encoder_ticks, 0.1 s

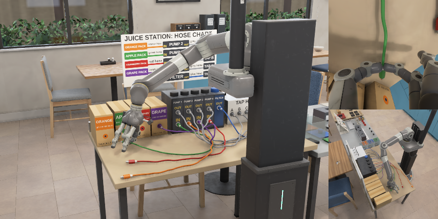R joints -2 97 60 84 -105 53 -64, 476 454 832, -4 25 -97, -72 66 20, 0, tips 0 -14 158, 30 94 176, 0 10 160, -30 95 176. Torso joints 979. Base. Camera -1181 764 1508, 92 -28 -29, -30 -96 -2
2029,3151,2735,3004,854,2652,1322,0,0,-14,158,30,94,176,0,10,160,-30,95,176,979,0,0,2048

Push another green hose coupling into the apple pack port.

2008,3163,2732,2984,869,2662,1255,0,0,2,148,30,95,176,0,-15,143,-30,94,176,979,0,0,2048
